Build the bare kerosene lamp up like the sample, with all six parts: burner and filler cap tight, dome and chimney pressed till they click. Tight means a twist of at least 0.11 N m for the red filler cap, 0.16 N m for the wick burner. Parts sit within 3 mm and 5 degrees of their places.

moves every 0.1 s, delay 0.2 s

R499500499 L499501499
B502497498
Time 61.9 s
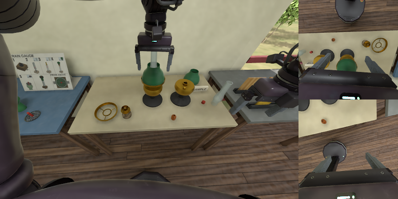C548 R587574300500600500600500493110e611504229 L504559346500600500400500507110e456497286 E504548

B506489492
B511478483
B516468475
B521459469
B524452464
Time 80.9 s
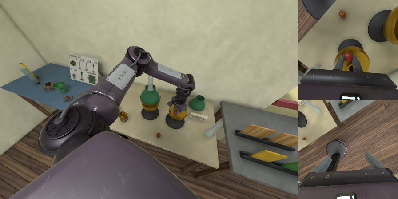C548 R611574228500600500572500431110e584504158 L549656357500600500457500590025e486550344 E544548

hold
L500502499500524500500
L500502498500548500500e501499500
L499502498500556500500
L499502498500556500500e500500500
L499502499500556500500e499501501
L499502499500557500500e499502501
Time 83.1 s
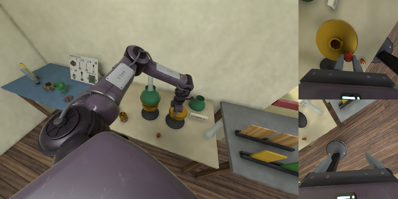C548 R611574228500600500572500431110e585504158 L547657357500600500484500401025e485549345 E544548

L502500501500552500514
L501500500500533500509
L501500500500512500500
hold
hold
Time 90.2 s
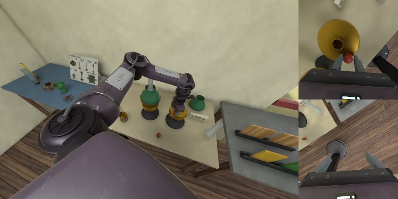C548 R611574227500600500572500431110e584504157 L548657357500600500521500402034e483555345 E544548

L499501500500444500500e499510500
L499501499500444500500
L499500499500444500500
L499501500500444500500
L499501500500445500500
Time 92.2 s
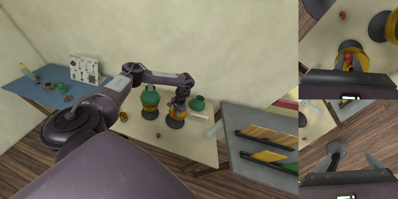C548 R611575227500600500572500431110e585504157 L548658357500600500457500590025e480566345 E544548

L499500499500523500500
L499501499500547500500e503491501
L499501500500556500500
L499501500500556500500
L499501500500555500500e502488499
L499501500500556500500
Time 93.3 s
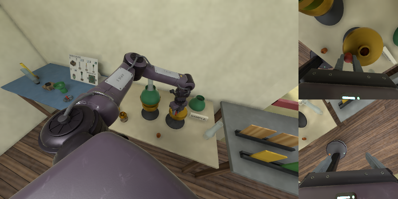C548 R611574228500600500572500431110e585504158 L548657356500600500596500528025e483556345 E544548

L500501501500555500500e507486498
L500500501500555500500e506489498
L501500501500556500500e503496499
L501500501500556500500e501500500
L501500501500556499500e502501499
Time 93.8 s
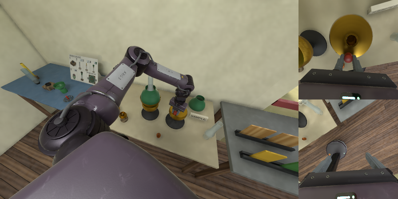C548 R611575228500600500572500431110e585504158 L548658356500600500571500430025e485550344 E544548

L501500500500556499500e500502500
L501500500500557499500
L499500500500557500500e501498500
L499500500501557500500e500502500
L499501500500557500500
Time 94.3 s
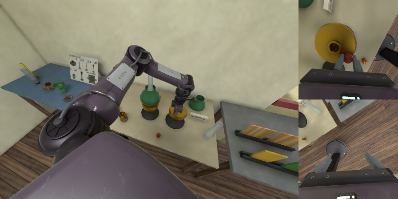C548 R611574228500600500572500431110e584504158 L548657357500600499474499404026e486549344 E544548

L499501500500553500500e502495499
L500501501500533500500
L500501501500512500500
hold
hold
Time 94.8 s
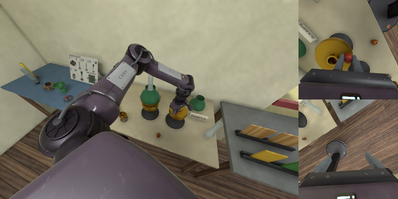C548 R611574228500600500572500431110e584504158 L548657357499600500412499453026e486548344 E544548

L500501500500500500518
hold
hold
hold
hold
L499500499
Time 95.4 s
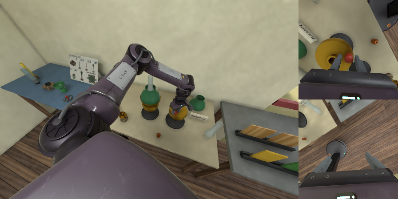C548 R611574228500600500572500431110e584504158 L548657357500600500411500454043e486548344 E544548

L499498499
L499488499500498499500
L496476497500495499534
L483470487500490500500
L469473476500486500500
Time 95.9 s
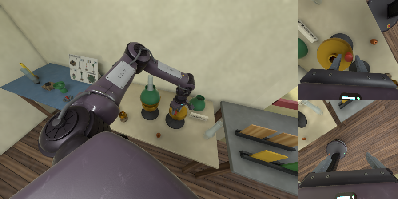C548 R610574227500600500572500431110e584504157 L548653356500600500412500452043e485547344 E544548

L456485471500484500500
L447498470500483500500
L443508474499483501500e449504503
L442513478499484501500e449512499
L441516484500484500500e443519494
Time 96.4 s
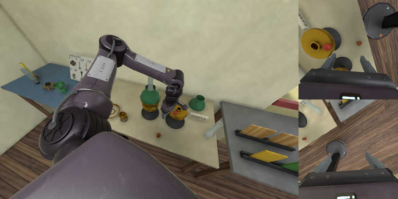C548 R611574227500600500572500431110e584504158 L530644345500600501427501432077e464541347 E544548

L439517489500484500500e438523488
L437516497500483500500e435524480
L437517504500483500500e437518472
L439517510499484500500e443514466
L441515516500484500500
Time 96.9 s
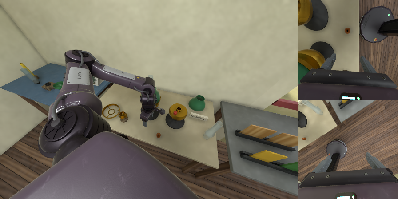C548 R611574228500600500572500431110e585504157 L494653338500600500454500411077e431552342 E544548

L442515522500484501500
L444514527500484501500
L448512533500483500500
L451510537500483500500
L456509538500484501500
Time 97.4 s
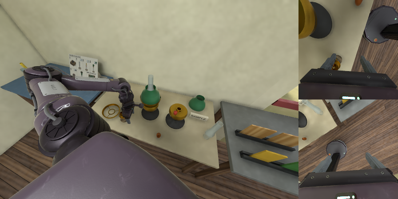C548 R611574228500600500572500431110e585504158 L463661350500600500484500401077e406557323 E544548

L463508537501485501500
L473508529501487500500
L483509519501491500500
L492511509500495500500
L498511502
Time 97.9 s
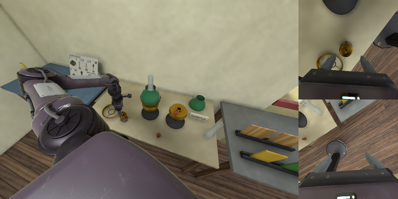C548 R611574228500600500572500431110e585504158 L443665369500600500512500401077e403557320 E544548

L500507499
L499503499
hold
hold
hold
hold
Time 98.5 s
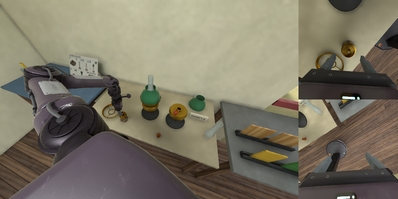C548 R611574228500600500572500431110e585504158 L442669370500600500514499401077e405557322 E544548

hold
hold
hold
L501500498
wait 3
L500511499
L500522498
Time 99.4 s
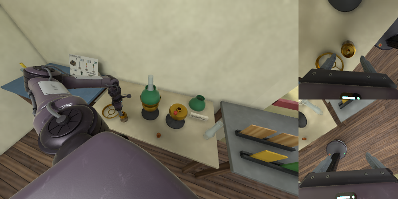C548 R611574228500600500572500431110e585504158 L442669370500600500514500401077e405557322 E544548

L500526498
L500525499
L500521499
L500514499501500500500
L500507498
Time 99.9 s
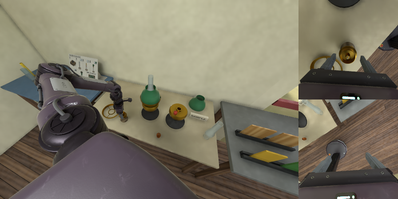C548 R611574228500600500572500431110e585504158 L442680370500600499514499401077e411557328 E544548

hold
hold
L499500500500500500463
hold
L500500499
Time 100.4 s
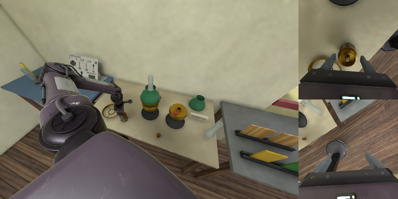C548 R611574228500600500572500431110e585504158 L443683370500600500514500401077e413558330 E544548

hold
hold
hold
L500499499
L500490499
L500478500
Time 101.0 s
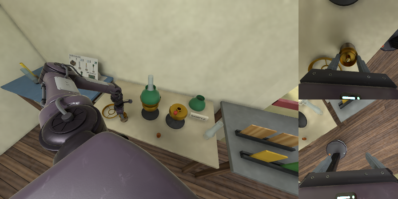C548 R611574228500600500572500431110e585504158 L443683370500600500514500401052e413558330 E544548

L499467500
L500460499e482495482
L500464499e486495486
L499473499e491497491
L499486499
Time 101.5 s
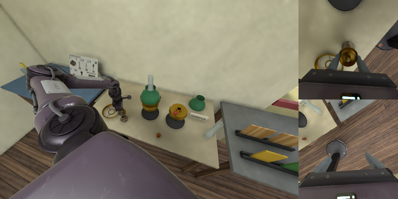C548 R611574228500600500572500431110e585504158 L443669370500600500514500401052e406557323 E544548

hold
hold
hold
L507499488500488500500
L515496475500474500500
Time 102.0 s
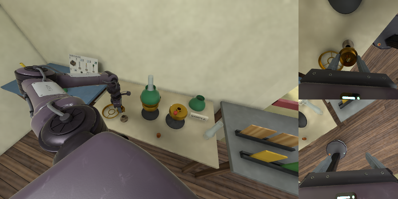C548 R611574228500600500572500431110e585504158 L442662370500600500514500401052e403556320 E544548

L524493463501463500500
L531491457500456500500
L538489459500455500500
L542487465500456500500
L546485473499457500500
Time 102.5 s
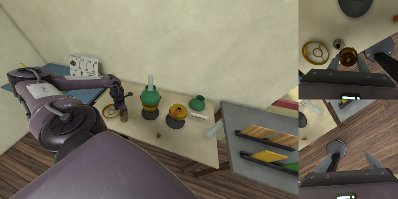C548 R611574228500600500572500431110e585504158 L453659356500600500562500421052e401555317 E544548

L549484479499458500500
L551482485500457500500
L553480492500456500500
Re500500501 L555479498500455500500e546494535
L557478504500453500500e551491533
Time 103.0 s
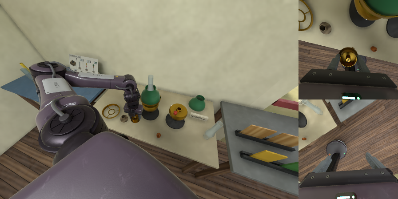C548 R611574228500600500572500431110e585504158 L475652343500600500598500482052e411556329 E544548

L557477510500452500500e553487527
L558478513499451500500e556477522
L557478516500451500500e559466515
L556478521501451500500e557468508
L555479523501451500500e556474502
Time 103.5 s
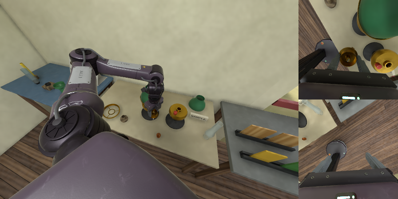C548 R611574228500600500572500431110e585504157 L509638345500600499570501571052e440549345 E544548

L555481524500451499500e556482498
L555484525501451499500e558487494
L555490525501452500500e559497491
L550499523501455500500e556509489
L536513516500464499500e542517491
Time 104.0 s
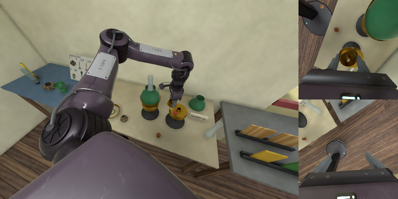C548 R611574228500600500572500431110e584504157 L540627358500600500484500599052e471536345 E544548

L520522510500475499500e526518494
L507520505501487499500
L499515502
hold
L498502499
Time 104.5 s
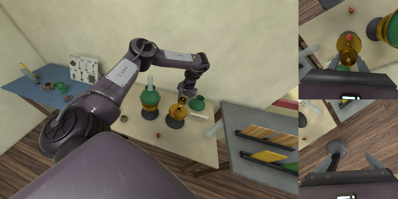C548 R610574227500600500572500431110e584504157 L558633366500600500433500574052e491543341 E544548

hold
hold
hold
hold
hold
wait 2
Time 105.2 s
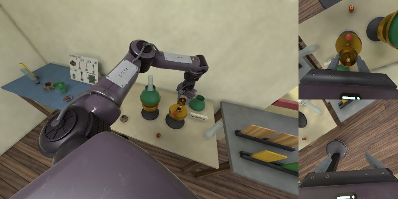C548 R610574227500600500572500431110e584504157 L558635366500600500433500574052e491544341 E544548

L498501500
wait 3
L498508499
L497517499
L497523500
L497523500
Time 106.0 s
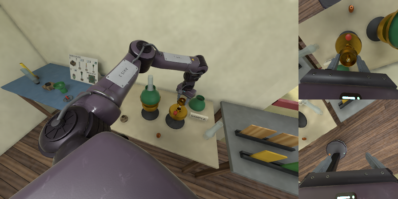C548 R610574227500600500572500431110e584504157 L557636366500600500433500574052e491545342 E544548

L498519499500499500500
L499514499
L500511499
L500509499
L499506499
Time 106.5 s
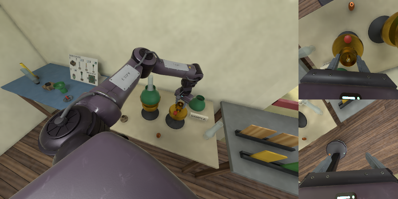C548 R610574227500600500572500431110e584504157 L556647366500600500432500573052e492551342 E544548

hold
hold
hold
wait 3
L498503500499525500500
L498503500500549500500e506488496
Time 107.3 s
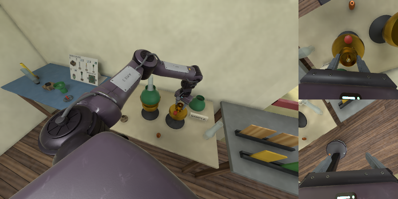C548 R611574228500600500572500431110e584504158 L557649367500600500432500574052e493552342 E544548

L498503500500558500500e506491496
L498503501500559501500e503499499
L498503501500559500500
L498502501500558500500e502499499
L499502501500558500500e501503500
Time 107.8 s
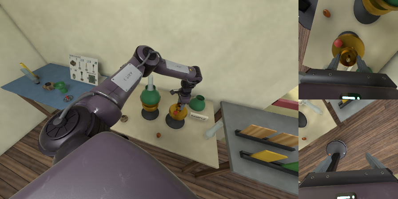C548 R611574228500600500572500431110e584504158 L557649367500600500506500600052e494548341 E544548

L499502501500558500500e501503500
L499502501501558500500e500502500
L499502501501559500500e500501500
L499502501500559500500e501501500
L499502500500558500500e501501500
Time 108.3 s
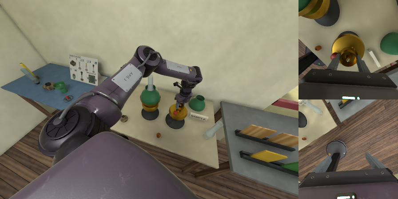C548 R611574228500600500572500431110e584504158 L557649367500600500592500540052e494548341 E544548

L499502500500558500500e501501500
L499502500500558500500e502501499
L499501500500558500500e499501501
L499501500500558500500
L499501500500558500500e502500499
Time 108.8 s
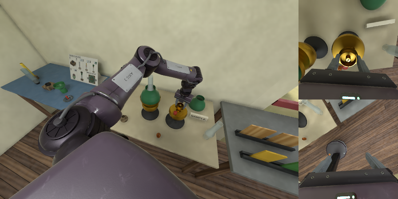C548 R611574228500600500572500431110e584504158 L557649367500600500576500435052e495549340 E544548

L499501500500558499500e500503500
L499501499500559499500e498501501
L499501499500559500500e500500500
L498501499500558500500e500500500
L498501499500554500515
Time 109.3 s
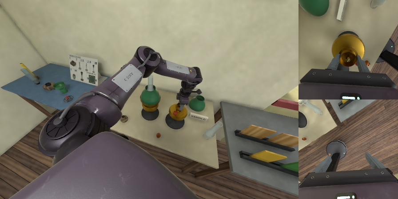C548 R611574228500600500572500431110e584504158 L557649367500600500477500403052e494548341 E544548

L498501499500534500509
hold
hold
L499500500500496500500
L499500500500476500500
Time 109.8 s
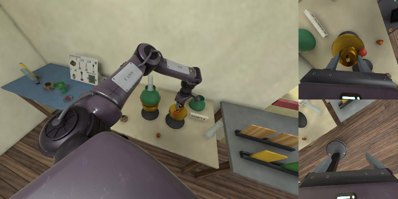C548 R610574227500600500572500431110e584504157 L557649366500600500417500444064e494546340 E544548

L500500500500453500500
L499501500500443500500
L499501500500442500500
L499501500500442500500
L499500499500442500500
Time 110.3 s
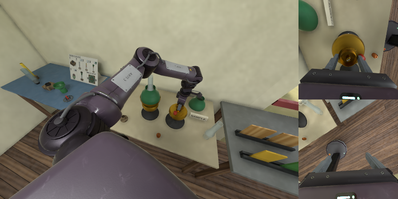C548 R610574227500600500572500431110e584504157 L557649366500600500462500408061e493550341 E544548

L499500499501442500500
L499501499501442500500e500503500
L499501499500442500500e502500499
L499500500500442500500e502501499
L499501499500442500500e503501500
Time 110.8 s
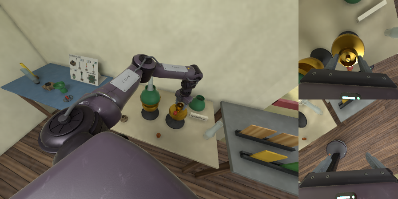C548 R610574227500600500572500431110e584504157 L557650366500600500565500424061e492556342 E544548

L499501499500442500500e503497499
L499500499500442500500
L499500500500442500500e501502499
L498501500500442500500e502500500
L499500500500442500500e501500499
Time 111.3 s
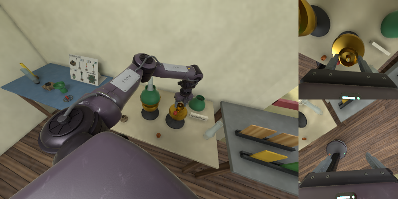C548 R610574227500600500572500431110e584504157 L557649366500600500597500524061e492556342 E544548

L499501499500442500500e501501499
L499501499500442500500e501500499
L499500499500442500500e502499500
L499500499500442500500e502499500
L499501499500442500500e502500500
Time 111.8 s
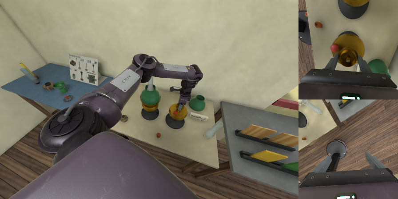C548 R610574227500600500572500431110e584504157 L557649367500600500522500598061e492556342 E544548

L499500500500446500480
L499500500500466500500
L498501500500488500500
hold
hold
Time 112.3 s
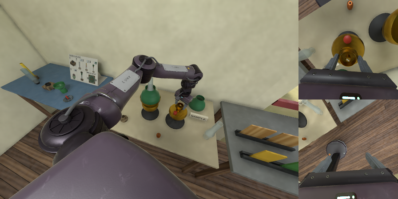C548 R610574227500600500572500431110e584504157 L557649367500600500433500575061e492557342 E544548

hold
hold
hold
hold
hold
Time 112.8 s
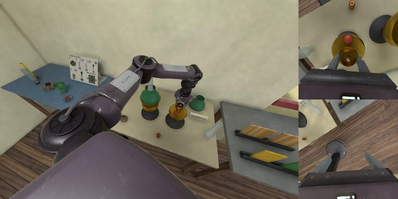C548 R610574227500600500572500431110e584504157 L557650367500600499433500574052e492557342 E544548

L498500500500524500500e503492499
L498500500500549500500
L498501500500558500500
L499501500500559500500
L498500500500559500500e506486496
L498500500500558500500
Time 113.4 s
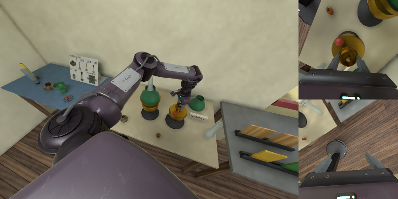C548 R610575227500600500572500431110e584504157 L557650367500600500495500600051e493554342 E544548

L498500500500558500500e503493498
L498500500500558500500e500499500
L498500500500558500500
L498500500500558500500e502500499
L498501500500558500500e501501500
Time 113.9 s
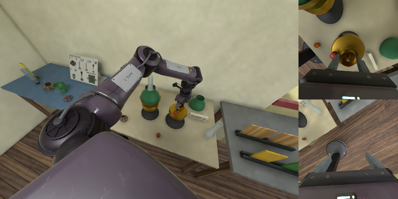C548 R610574227500600500572500431110e584504157 L557649366500600500587500549051e494548340 E544548

L499501500500558500500e501501500
L499501500500558500500e501501500
L499501500500558500500e499501501
L499501501500558500500e499500501
L499501501500558500500e501500500
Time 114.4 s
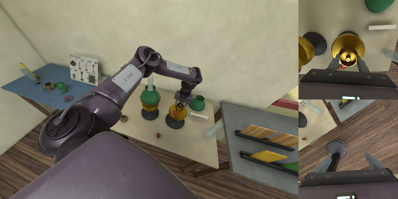C548 R610574227500600500572500431110e584504157 L557650366500600500583500444051e494549340 E544548

L499500501500558500500e501500500
L499500500500558500500e499501501
L499500500500558500500e500501500
L499500500500558500500
L499500500500559500500e502499499
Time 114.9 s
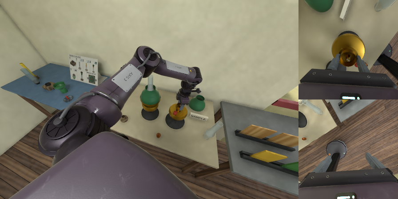C548 R610574227500600500572500431110e584504157 L557650367500600500488500401051e494548341 E544548

L499500500500554500515
L499500500500534500509
L499500500500512500500
hold
hold
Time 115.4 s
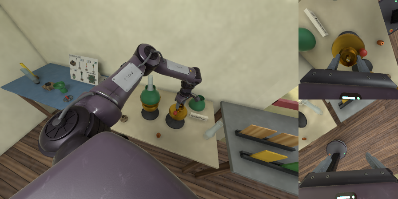C548 R610574227500600500572500431110e584504157 L557650367500600500417500444052e495547340 E544548

hold
L499501499500496500500
L499501499500476500500
L498501499500454500500
L498501500500443500500
